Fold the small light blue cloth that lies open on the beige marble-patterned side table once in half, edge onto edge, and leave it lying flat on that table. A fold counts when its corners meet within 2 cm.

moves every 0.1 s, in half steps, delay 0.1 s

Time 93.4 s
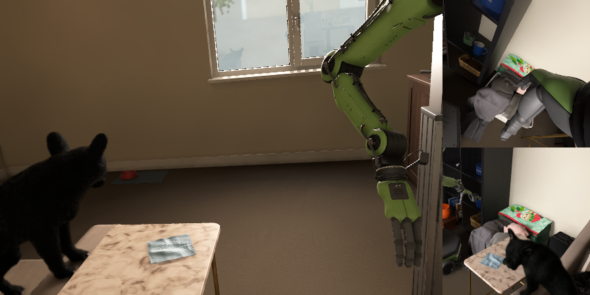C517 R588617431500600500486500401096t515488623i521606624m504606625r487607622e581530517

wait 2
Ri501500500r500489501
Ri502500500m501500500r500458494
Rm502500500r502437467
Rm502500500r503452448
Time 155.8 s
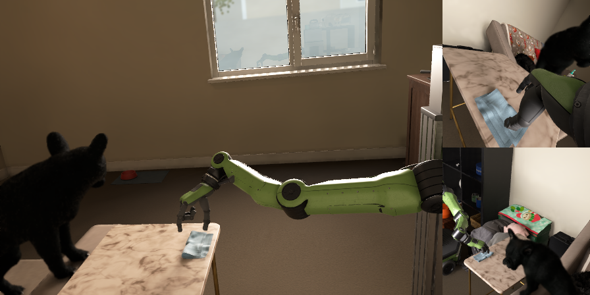C517 R464640513487594469409476465044t515506624i515587625m506543574r490540566e541613490

R503510503477524483500
R503512505475524482500
R505512505475524482500e503510505
R505514505475524484500
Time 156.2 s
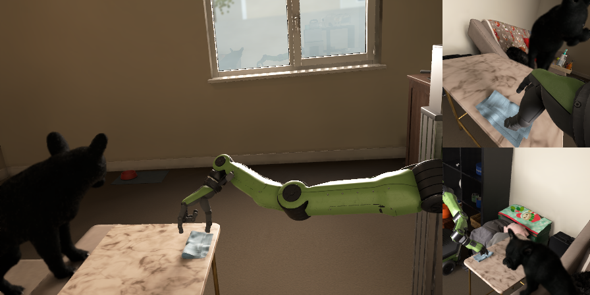C517 R465642513493589455402485485044t515506624i515587625m506543574r490540566e542614491

R505520505477524485500
R502508502486514491500
hold
hold
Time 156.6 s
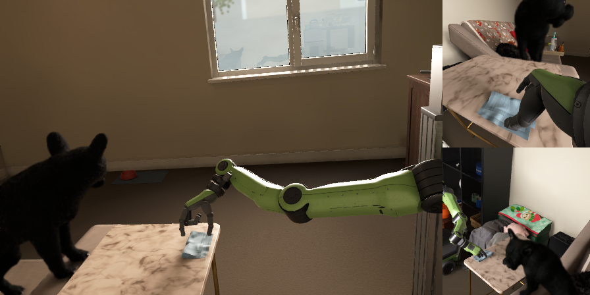C517 R466644514493582443400494502044t515506624i515587625m506543574r490540566e542617491

hold
R500500500500500500500
hold
R500506500500500498500
R498512500
R498514500500502498500
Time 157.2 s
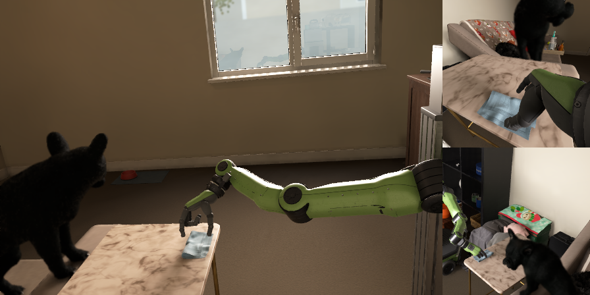C517 R466645514494582443400495502044t515506624i515587625m506543574r490540566e543617491

R498512500
R500512500
R500512500500500498500
R500512500
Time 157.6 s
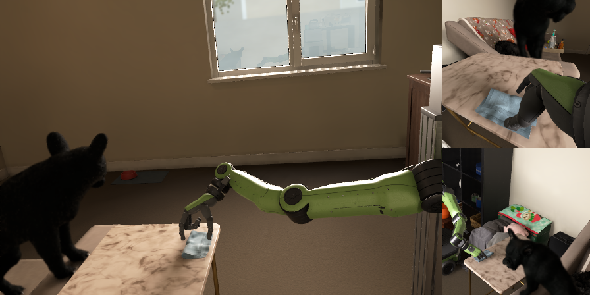C517 R465648514494582443400495503044t515506624i515587625m506543574r490540566e543617492

R502510500500500500500
hold
R500504500
Rt498499500
hold
Rt498505500i500496500
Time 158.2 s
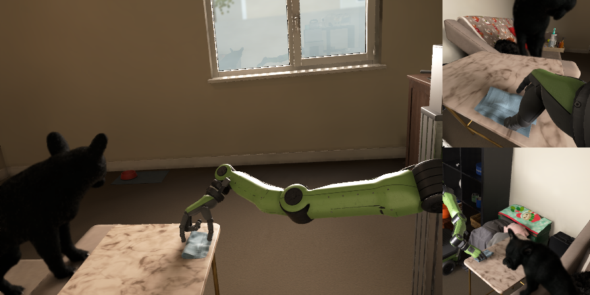C517 R466649514495582443400496503044t516506624i515587625m506543574r490540566e543618492

R502504500498500502500t498506500i500495500
R504504501497500503500t499506500i500495500
R504504501497500503500t499505500i500495500
R504504501497500503500t498505500i500495500
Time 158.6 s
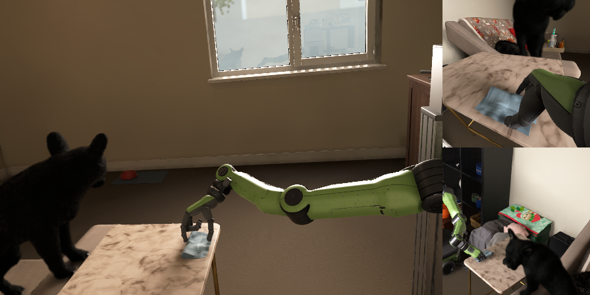C517 R466649514494581442400495503038t517509624i515582625m506543574r490540566e543618492

R506504501495500503500
R506504501495500503500t498504500
R504504501497500503500t499505500i501494500
R504504501497500503500t500517498i502482497m500500497r500500498
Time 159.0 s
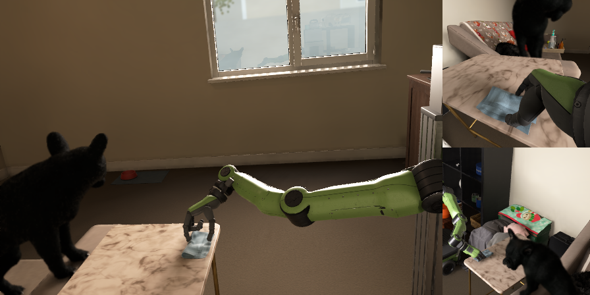C517 R467649514493579440400494504032t517513624i515578625m506543574r490540566e543619491

Rt500528494i503472492r500500497
Rt500520496i502482495m500500497r500500497
Rt499506499i500496500m500500497r500500497
Rt498492503i498508504m500500497r500500497
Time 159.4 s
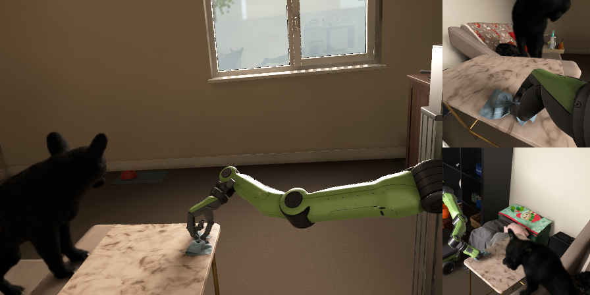C517 R468650514492579439400492504000t517536620i517554620m506543571r490540563e543620491

Rt498491503i498508504m500500497r500500497
Rt499495502i499504502m500500497r500501498
Rt499498501m500501499
Ri500499500r500501501
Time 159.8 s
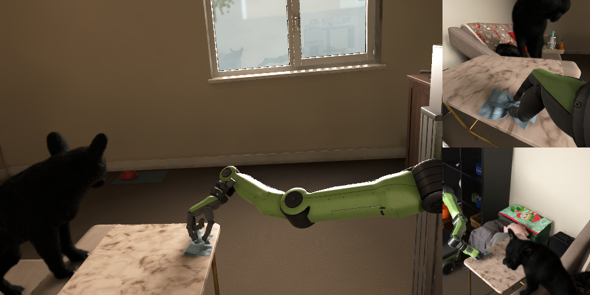C517 R468650514492579439400492504007t516531623i516561624m507544567r490541559e543620491

R500500500t499498501i500501501m500500502
Rt499491501i499509501r500499503
Rt499483501i499518501m500500502r500499505
R500500500t499482501i500518500m500500502r500499505
Rt498484501i500512500m500500502
Rt497488500m500500505
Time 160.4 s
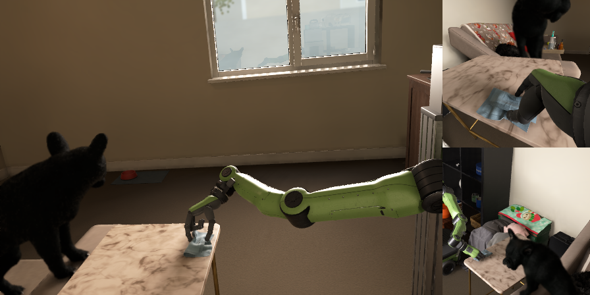C517 R468649514492579439400492504027t517518624i515577626m507544569r490540565e543620491

Rt497491499
hold
Rt496495500
Rt496497500
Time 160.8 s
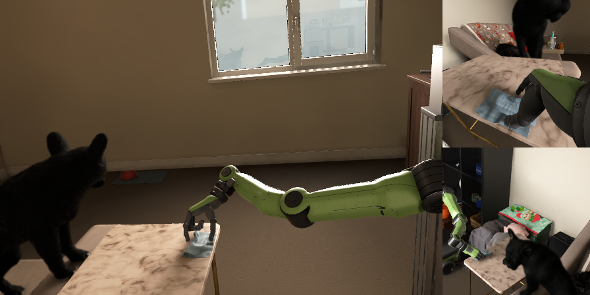C517 R468649514492579439400492504039t517509624i515582626m507544574r490540566e543620491

hold
Rt496498500
Rt496499500
R496502501502500500500t495499500
R488502499506500499500t495500500
R480502499511500498500t495501500
R478504499511502498500t495503500
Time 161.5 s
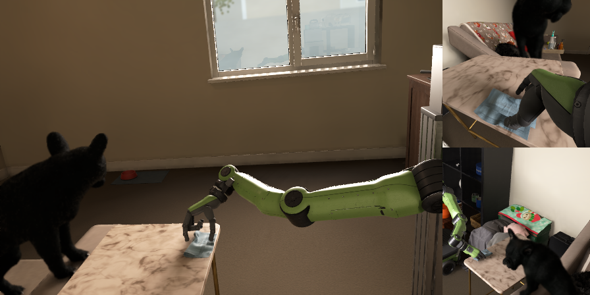C517 R467649514492580440400493504041t516507624i515582626m507544574r490540566e543619491

R475504501510502500500t496505500
R475504501512502501500t496506500
R476504499512500501500t496507500
R476504499512500501500t496507499
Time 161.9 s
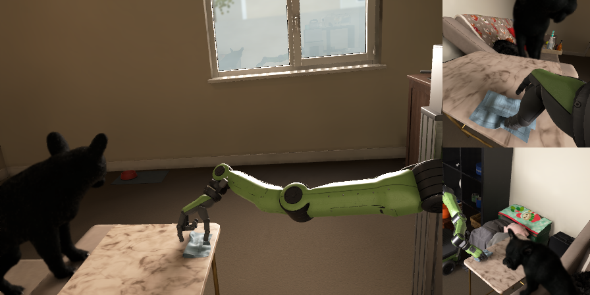C517 R462649514493585447400494504041t515507625i515582626m507544574r490540566e543616493

R476504499514500501500t496507499
R475504501514502501500t496506499
R480504499512502503500
R488504499t497504500
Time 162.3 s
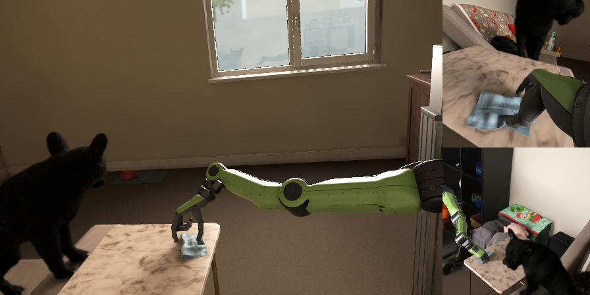C517 R458649514494589455400495504036t514512624i515582626m507544574r490540566e543613494

hold
Rt498503500
hold
R500504502498500502500t499502500
R505504503495500505500
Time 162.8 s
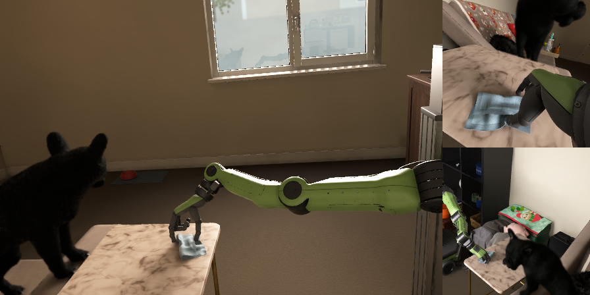C517 R457649514493590457400494504035t514513624i515582626m507544574r490540566e543612494

R509504504492498508500t499501500
R513502505490500510500
R513500505490500510500t498498501
R509496504t498496501
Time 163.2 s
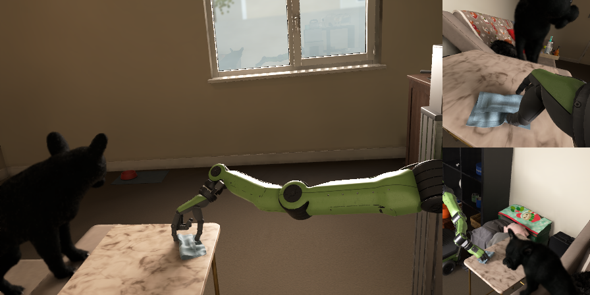C517 R458649515489587452401489504032t515516624i515582626m507544574r490540566e543615493

R504490501t499495501
R500486500500500498500t499495500
R500480498501500494500t501498500
R502480498504500491500
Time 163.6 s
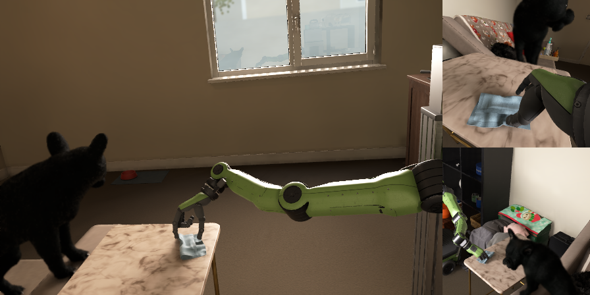C517 R459646515488586451401489504037t513511625i515582626m507544574r490540566e542616492

R502480498507500487500
R504480499507500485500
R505484497507500489500
R502492498503500495500
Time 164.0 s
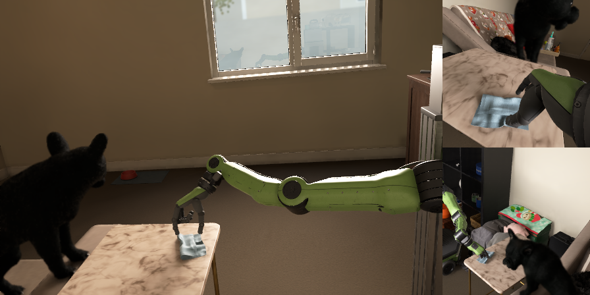C517 R460642515496589455400498504037t514511625i515582626m507544574r490540566e542612493

hold
hold
R503488495509492496500t501491500i500510500
R509478490519486490500t501482500i500518500
R509474486522484486500t500479498i500520498
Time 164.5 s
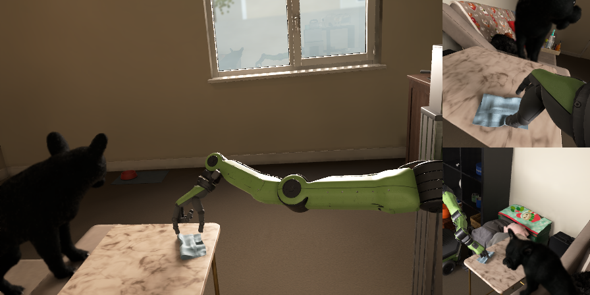C517 R461641514500591458400500502041t515509625i515585626m507544574r490540566e542610494

R509480486522484486500
R509486488522484486500t500494498
R509488486522484484500i500503499
R509488486522486484500
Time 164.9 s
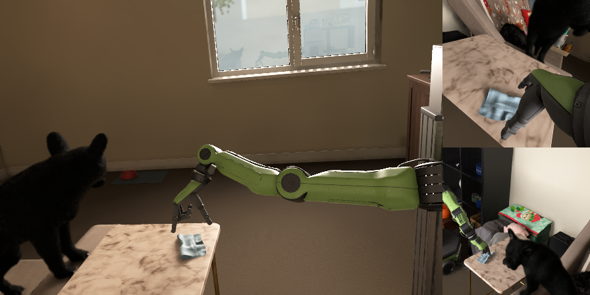C517 R463637512513595473401511491070t515488623i515603625m507544574r490540566e541603493

R509490486522486484500
R509494486522486484500
R510494484522486484500
R510496484524488485500
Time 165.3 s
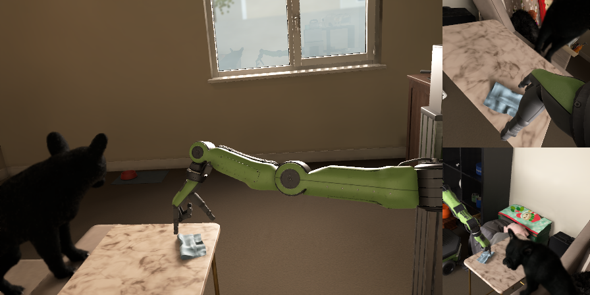C517 R465635510526596491404524484072t515488623i515606624m507544574r490540566e540597491

R511498488522490484500
R508498492514494491500
hold
hold
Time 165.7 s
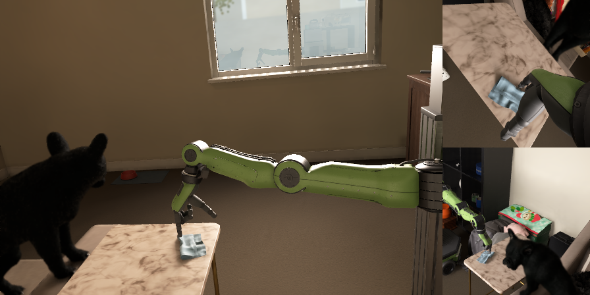C517 R468635508536593507409536482072t515488623i515606624m507544574r490540566e539593488

hold
R500500500500500500500i501500500
Ri502500500m499501511r500499505
Ri504500500m498509531r499502526
Ri505500500m498537546r498528551
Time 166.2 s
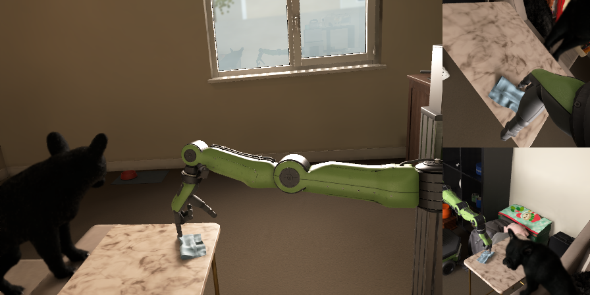C517 R468635508536593508409537482072t515488623i516605624m506544578r490540567e539593487

Rm498559536r498557548
Rm500550516r499556525
Rm500523501r499538503
Rm500508499r500517498
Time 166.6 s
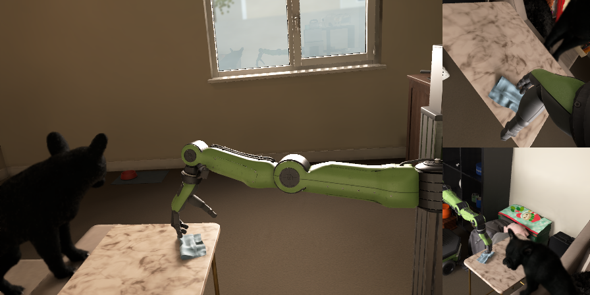C517 R468635508536593508409537482096t515488623i521605624m504598626r488589624e539593487

hold
hold
hold
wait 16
R500510500
